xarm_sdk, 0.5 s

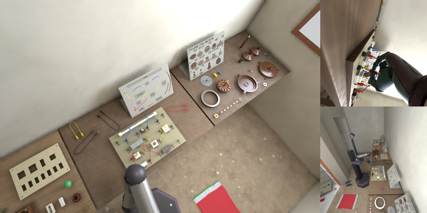R 453 24 71, 49 -80 -36, 87 49 9, 1, tips 19 34 107, 20 54 109, 6 45 63, -11 43 56, -22 42 51. Base. Camera 355 14 1323, 35 -20 -91, -31 -95 9
arm.set_servo_cartesian([453.2, 23.7, 70.6, 166.0, 68.4, 106.4])
arm.set_gripper_position(7)
arm.move_thumb(18.9, 33.6, 106.8)
arm.move_index(20.4, 53.6, 108.9)
arm.move_middle(6.4, 45.2, 62.9)
arm.move_ring(-10.5, 43.3, 56.0)
arm.move_little(-21.7, 41.6, 50.6)
base.move(0.0, 0.0, 0.0)

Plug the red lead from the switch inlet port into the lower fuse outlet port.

arm.set_servo_cartesian([453.0, 22.1, 65.6, 167.0, 68.7, 107.5])
arm.set_gripper_position(5)
arm.move_thumb(19.2, 38.2, 103.3)
arm.move_index(20.7, 45.6, 103.9)
arm.move_middle(6.4, 45.2, 63.0)
arm.move_ring(-10.8, 43.6, 55.8)
arm.move_little(-21.2, 41.6, 50.5)
base.move(0.1, -0.1, 0.0)
